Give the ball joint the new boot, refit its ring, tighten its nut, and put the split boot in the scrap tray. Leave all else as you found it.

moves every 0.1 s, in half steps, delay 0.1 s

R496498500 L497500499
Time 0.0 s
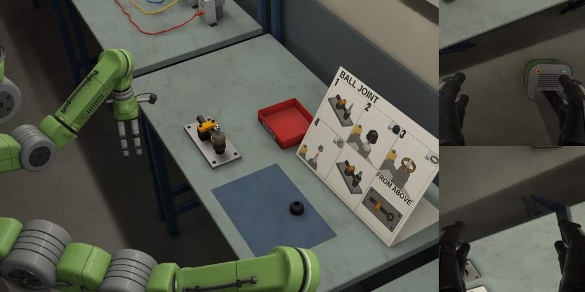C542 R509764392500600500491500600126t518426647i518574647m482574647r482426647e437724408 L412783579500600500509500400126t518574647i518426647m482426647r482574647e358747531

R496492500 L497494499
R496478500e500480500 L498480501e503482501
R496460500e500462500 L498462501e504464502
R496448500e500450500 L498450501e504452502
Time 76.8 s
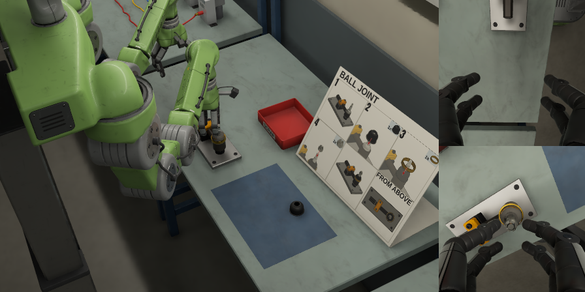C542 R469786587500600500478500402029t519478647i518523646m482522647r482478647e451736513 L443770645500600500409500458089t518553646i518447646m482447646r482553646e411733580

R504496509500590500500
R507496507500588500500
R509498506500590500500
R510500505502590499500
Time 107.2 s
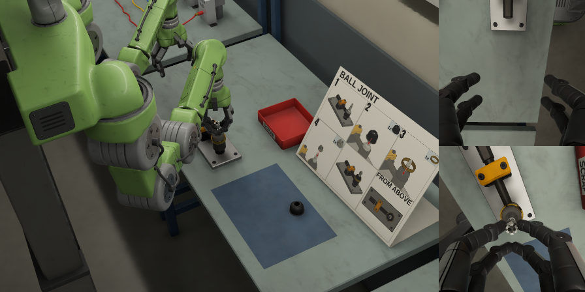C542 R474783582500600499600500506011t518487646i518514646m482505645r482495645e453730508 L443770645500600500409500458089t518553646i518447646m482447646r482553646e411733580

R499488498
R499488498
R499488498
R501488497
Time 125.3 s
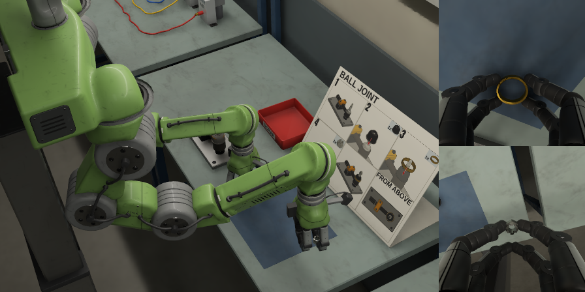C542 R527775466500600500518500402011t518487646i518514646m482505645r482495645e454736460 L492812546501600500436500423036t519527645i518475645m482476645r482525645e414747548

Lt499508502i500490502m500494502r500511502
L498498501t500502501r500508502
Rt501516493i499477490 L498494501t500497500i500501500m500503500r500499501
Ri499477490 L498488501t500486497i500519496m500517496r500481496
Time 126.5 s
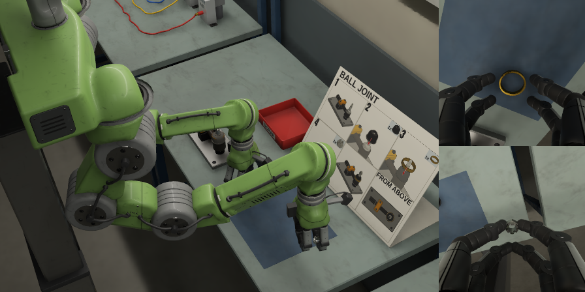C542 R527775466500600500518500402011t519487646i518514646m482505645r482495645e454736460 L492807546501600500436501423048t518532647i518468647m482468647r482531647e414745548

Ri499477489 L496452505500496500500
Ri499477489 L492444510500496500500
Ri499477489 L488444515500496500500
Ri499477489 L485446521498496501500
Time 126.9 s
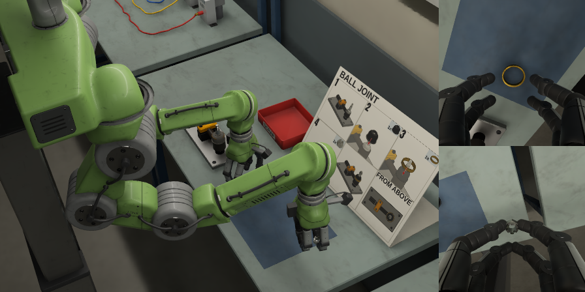C542 R527775466500600500518500402011t519487646i518514646m482505645r482495645e454736460 L492799548501600500438501422048t518532647i518468647m482468647r482532647e414742548

Ri499477489 L483448525499496503500
Ri499477489 L481450534501494502500
Ri499477489 L480456539
Ri499477489 L480462543500496500500e495492508
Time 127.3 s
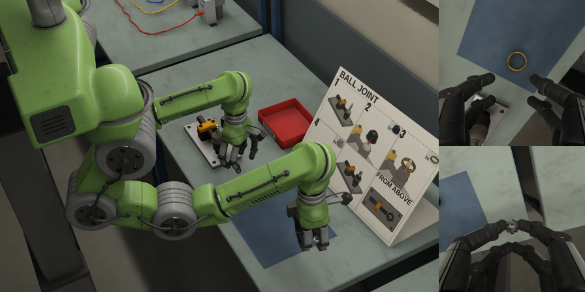C542 R527775466500600500518500402011t519487646i518514646m482505645r482495645e454736460 L488787554501600500441500419048t518532647i518468647m482468647r482532647e411737549

L479466545498496501500e497498507
L477470546501494502500e497498507
L475474547501494502500e495496508
Re500498500 L475480549e495502508
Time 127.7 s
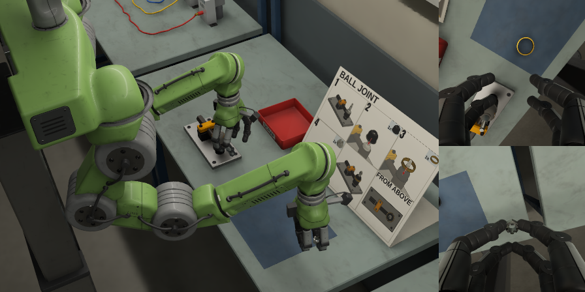C542 R527775466500600500518500402011t519487646i518514646m482505645r482495645e454736460 L484781563501600500443500418048t518532647i518468647m482468647r482532647e410736551

L474482552501496502500e495500508
L474486552501496502500e495496508
L475492554500496500500e495496508
L474498552500494500500e495502508
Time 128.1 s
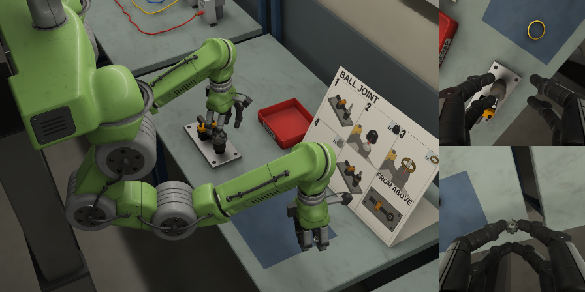C542 R527775466500600500517500402011t519487646i518514646m482505645r482495645e454735460 L479777575500600500446500416048t518532647i518468647m482468647r482532647e409736552

Re500498500 L471504552e495508508
L474516545501496502500
L481528536501496502500i500501500m500501500r500499500
L489536519t500493499i500511498m500510498r500489498
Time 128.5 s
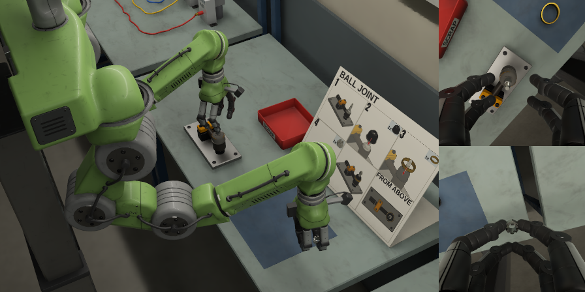C542 R527775466500600500518500402011t519487646i518514646m482505645r482495645e453735460 L475778584500600499449499414048t518532647i518468647m482468647r482532647e408738554

L496540505502498499500t500498500i500502500m500502500r500498500
L499540498t500490498i500514497m500513497r500487497
L498538497t500502501i500496501m500497501r500504501
L498534497m500496501
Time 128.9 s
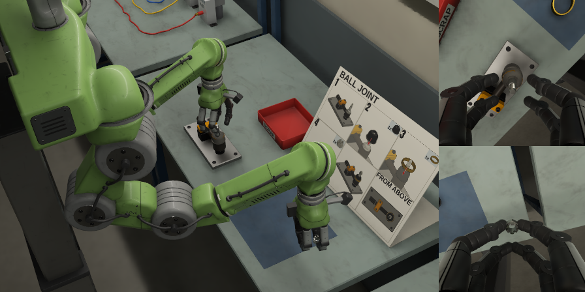C542 R527775466500600500518500402011t519487646i518514646m482505645r482495645e453735460 L474787587500600500450499413037t518527646i518475646m482474646r482526646e407742554

L497530499t500505501
L498526501
L499522498
L499516498
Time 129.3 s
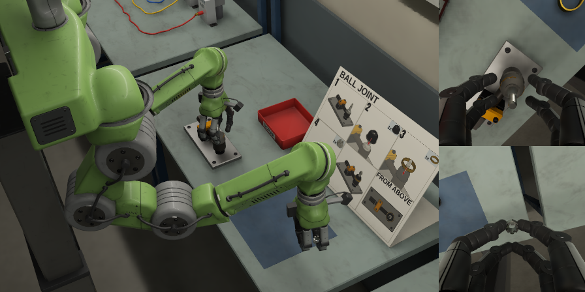C542 R527775466500600500518500402011t519487646i518514646m482505645r482495645e453735460 L474794586500600500450500413043t518530647i518471647m482471647r482529647e406746553

L499510498
hold
hold
Lt500499500i500501500m500501500r500499500
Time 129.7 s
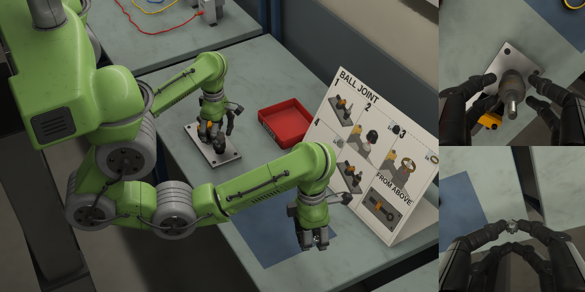C542 R527775466500600500518500402011t519487646i518514646m482505645r482495645e453735460 L474796586500600500450500413044t518530647i518470647m482470647r482530647e406747553

Li500502500r500498500
Lt500492498i500512497m500512497r500488497
Lt500497500i500503500m500503500r500497500
Lt500493499i500510498m500510498r500490498
Lt500501501i500497501m500497501r500503501
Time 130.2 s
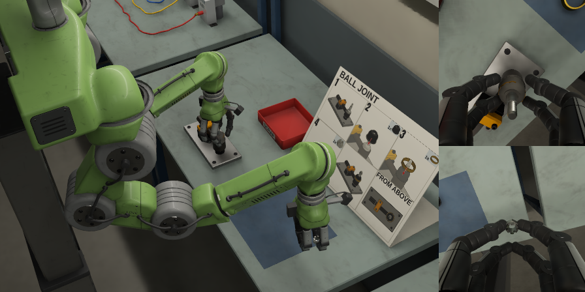C542 R527775466500600500518500402011t519487646i518514646m482505645r482495645e453735460 L474796586500600500450500413031t518525646i518477646m482477645r482523646e406747553

Li500499501m500498501r500501501
Lt500501501i500499501m500499501r500501501
Lt500492498i500512497m500511497r500488497
Lt500497500i500501500m500502500r500499500
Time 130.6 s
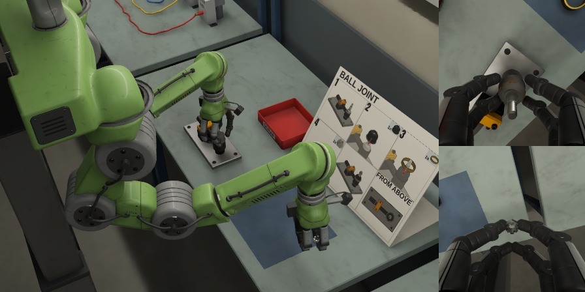C542 R527775466500600500518500402011t519487646i518514646m482505645r482495645e453735460 L474796586500600500450500413032t518525647i518477647m482476646r482523647e406747553

Lt500492498i500510497m500510498r500490497
Lt500488496i500518493m500516494r500483493
Lt500479491i500531485m500529486r500470485
Lt500478489i500534481m500532482r500467481
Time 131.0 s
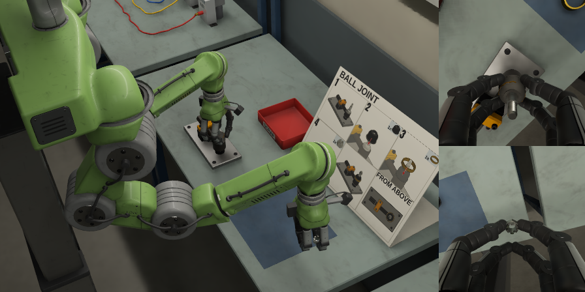C542 R527775466500600500518500402011t519487646i518514646m482505645r482495645e453735460 L474796586500600500450500413018t518517645i518483645m482484645r482517645e406747553

hold
Lr500467482
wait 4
L496498498
hold
L496496498
L498494497
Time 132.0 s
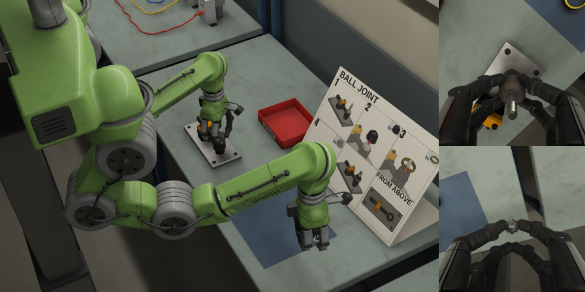C542 R527775466500600500518500402011t519487646i518514646m482505645r482495645e453735460 L474796586500600500450500413016t519515644i518483645m482484645r482517645e406747553

L499492498
hold
L497492499t499482491m500528485
L497494499
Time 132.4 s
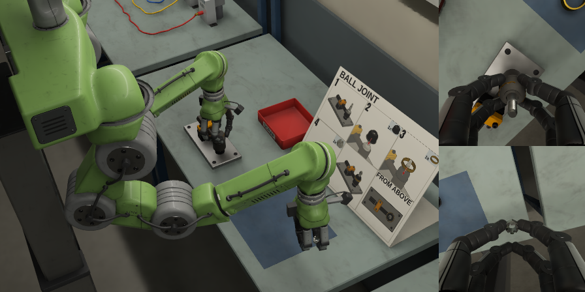C542 R527775466500600500518500402011t519487646i518514646m482505645r482495645e453735460 L474795586500600500450500413015t520514644i518483645m482487644r482517645e406746553

L499494498
L499494498
L497494499
hold
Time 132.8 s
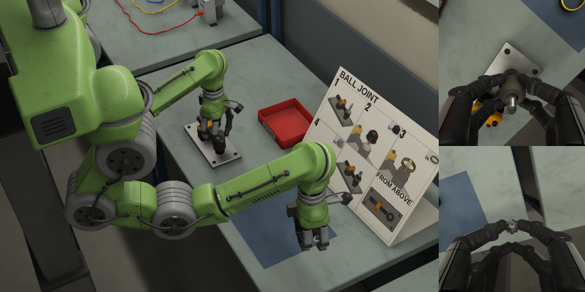C542 R527775466500600500518500402011t519487646i518514646m482505645r482495645e453735460 L474794586500600500450500413015t520514644i518483645m482487644r482516645e406746553

hold
hold
L497496499
L497492499
L497490499
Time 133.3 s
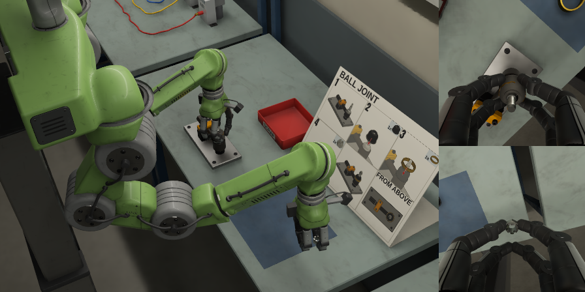C542 R527775466500600500518500402011t519487646i518514646m482505645r482495645e453735460 L473793586500600500450500413015t520514644i518483645m482487644r482516645e406745553

L497488499
L497482499
L497476499
L498474501
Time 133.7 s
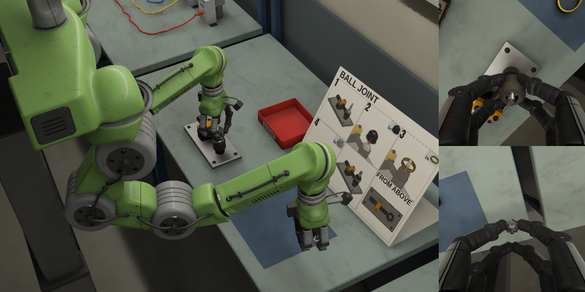C542 R527775466500600500518500402011t519487646i518514646m482505645r482495645e453735460 L473791586500600500450500413015t520514644i518483645m482487644r482517645e406744553

Rt499515493i500476488 L498472501
L500470500
L497470499r500466481
L498468501
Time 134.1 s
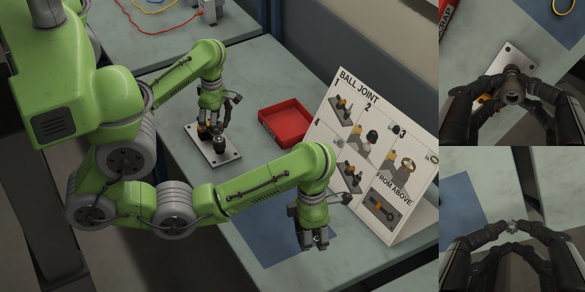C542 R527775466500600500518500402011t518487646i518514646m482505645r482495645e453735460 L473785586500600500450500413015t520514644i518483645m482487644r482517645e406741553

L501466502
L517468508500494500500
L536472515500490500500
L549480521500486500500
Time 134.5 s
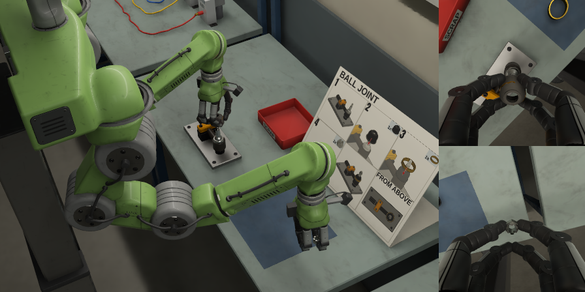C542 R527775466500600500518500402011t518487646i518514646m482505645r482495645e453735460 L475779587500600500451500413015t520514644i518483645m482487644r482517645e409737554

L553488523500486500500
L552492526500486500500
L552496526502486499500
L552498526502486499500
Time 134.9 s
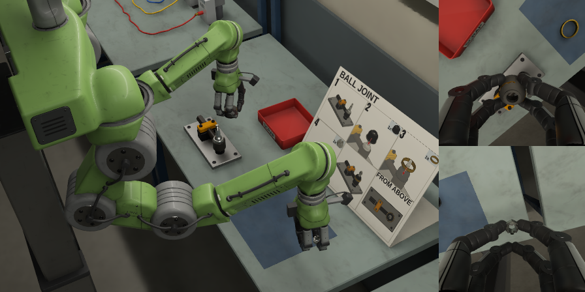C542 R527775466500600500518500402011t518487646i518514646m482505645r482495645e453735460 L486776592499600499460499408015t520514644i518483645m482487644r482517645e420733560

L551502527501486497500
L551504527501486497500
L551508527502486499500
L552510526502486499500
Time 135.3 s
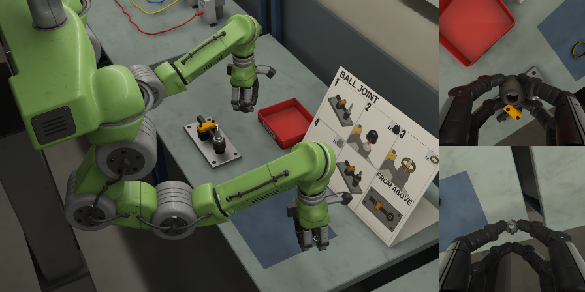C542 R527775466500600500518500402011t518487646i518514646m482505645r482495645e453735460 L497777597499600499470499405015t520514644i518483645m482487644r482517645e430730565

L552512526502486496500
L549516525502486496500t498482491i501534481m501527485r501466480
L548520524501486497500
Rt501515493i499476489 L548524524501486497500
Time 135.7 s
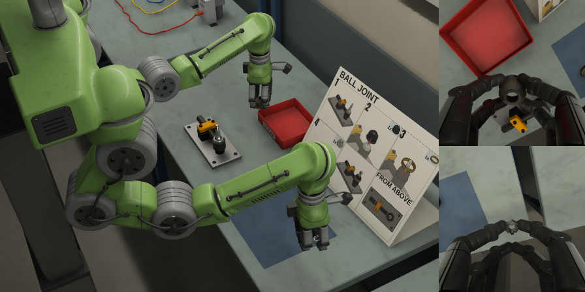C542 R527775466500600500518500402011t518487646i518514646m482505645r482495645e453735460 L509779603499600500480499402015t520514644i518483645m482487644r482517645e440728570

Ri499476489 L544528524502486499500
Ri499476489 L541534523503486498500
Ri499476489 L540538522502486496500i501534481m501527486r501466481
Ri499476489 L535542518502488496500i501534481m501527486r501466481
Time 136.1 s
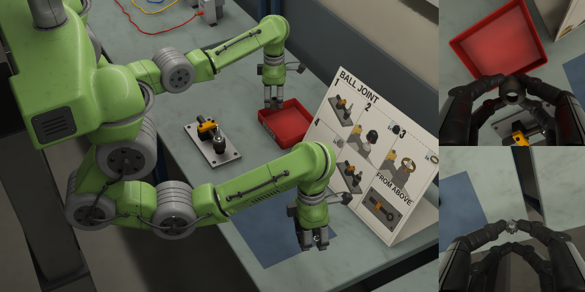C542 R527775466500600500518500402011t519487646i518514646m482505645r482495645e453735460 L519785608498600500490499401015t520514644i518483645m482487644r482517645e450725574

Ri499476489 L529546515501488497500i501534481m501527485r501466480
Ri499476489 L524552511501486497500i501534481m501527485r501466480
Ri499476488 L520556509503486498500i501534481m501527485r501466480
Ri499476488 L513560506503486498500i501534481m501527485r501466480
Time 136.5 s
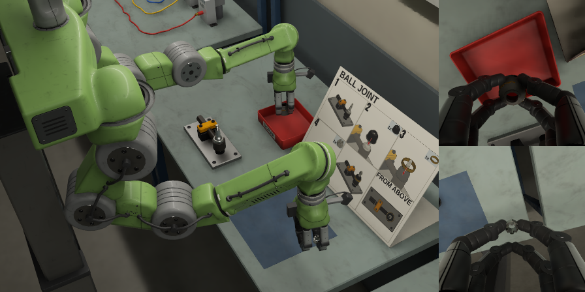C542 R527775466500600500518500402011t519487646i518514646m482505645r482495645e453735460 L526796611499600499501499400015t520514644i518483645m482487644r482517645e458723578

Ri499476489 L507558503501486497500i501534481m501527485r501466480
Ri499476489 L501548502i501534481m501527485r501466480
Ri499476489 L498534501i501534481m501527485r501466480
Ri499476489 L497516499i501534481m501527485r501466480
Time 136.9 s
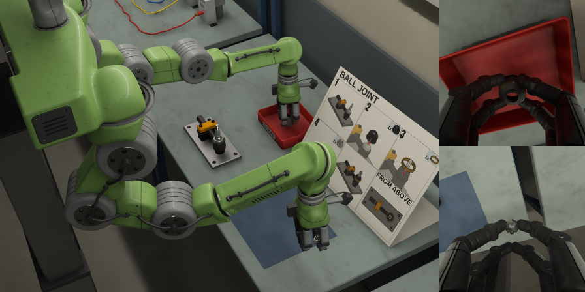C542 R527775466500600500518500402011t519487646i518514646m482505645r482495645e453735460 L528807612499600499508500400015t520514644i518483645m482487644r482517645e461723580

Ri499476488 L496504498502500499500i501534481m501526485r501466480
Ri499476488 Li501534481m501526486r501466480
Ri499476489 Li501534481m501526486r501466480
Ri499476489 Li501534481m501526486r501466480
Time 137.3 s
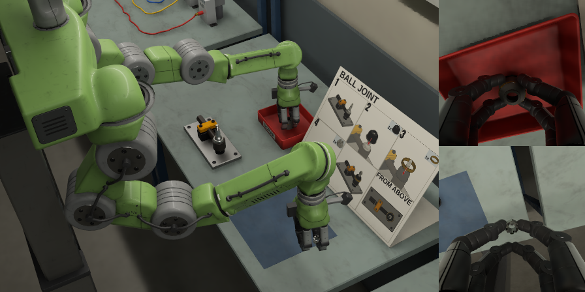C542 R527775466500600500518500402011t519487646i518514646m482505645r482495645e453735460 L528809612500600500508500400015t520514644i518483645m482487644r482517645e461724580

Ri499476489 L497502499i501534481m502527486r501466480
Ri499476488 L497504499i501534481m502526486r501466480
L497506499i502534481m502526486r501466480
L497504499i502534481m502526486r502466480
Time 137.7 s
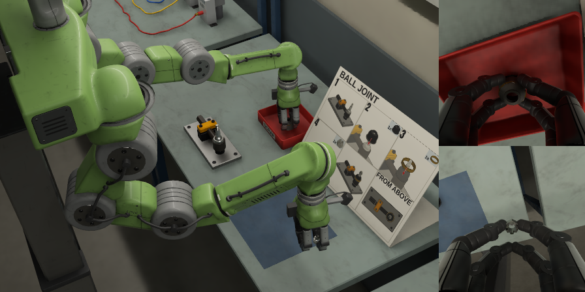C542 R527775466500600500518500402011t519487646i518514646m482505645r482495645e453735460 L528810612499600500508500400015t520514644i518483645m482487644r482517645e462723580

L494504499i502534481m502526486r502466480
Li502534481m502526486r502466480
L496502498i502534481m502526486r502466480
Li502534481m502526486r502466480
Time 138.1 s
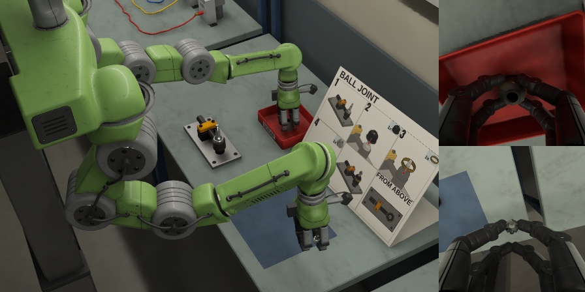C542 R527775466500600500518500402011t519487646i518514646m482505645r482495645e453735460 L528811612500600500508500400015t520514644i518483645m482487644r482517645e462723580

L496498498i502534480m502526485r502466480
Li502534481m502526486r502466480
L497498499i502534481m502526486r502466480
Li502534481m502526486r502466480
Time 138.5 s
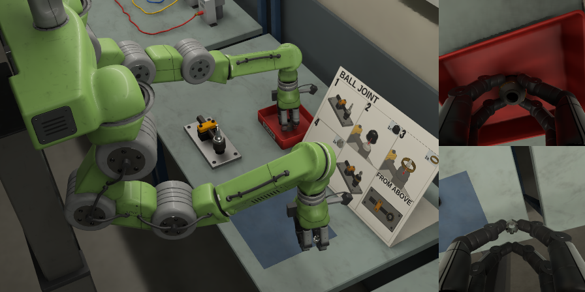C542 R527775466500600500518500402011t519487646i518514646m482505645r482495645e453735460 L528811612499600500508500400015t520514644i518483645m482487644r482517645e462723580

Li502534480m502526486r502466480
Li502534480m502526486r502466480
Lt498484492i502531483m502524487r502468482
Lt499493497i501515494m501511495r501485494
Lt500501500i500499500m500500501r500501500
Lm500499500
Lt500501500i500498500m500498500r500502500
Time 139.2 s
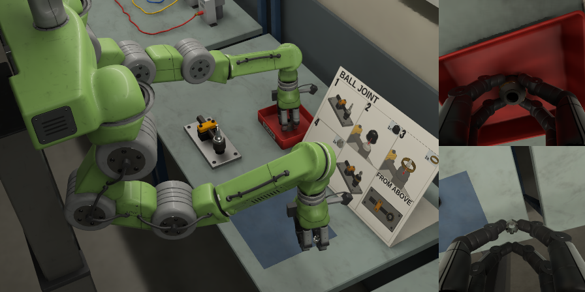C542 R527775466500600500518500402011t519487646i518514646m482505645r482495645e453735460 L528811612500600500508500400018t520516644i518483645m482486645r482518646e462723580

Lt500501500i500497500m500498500r500502500
Lt500503500i500496500m500496500r500504500
Lt499510501i500491501m500487502r500509501
Lt498513502i500492501m500485502
